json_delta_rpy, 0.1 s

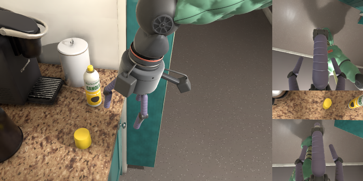R 407 -615 256, 14 -16 -98, -21 -97 12, 82. L 493 -38 293, 0 0 -100, 0 -100 0, 102. Camera 634 -316 669, -47 -56 -69, -78 62 3

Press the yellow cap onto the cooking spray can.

{"right": {"position": {"x": 5.1, "y": -15.7, "z": -16.0}, "rotation": {"roll": -1.1, "pitch": -1.2, "yaw": -1.3}}}
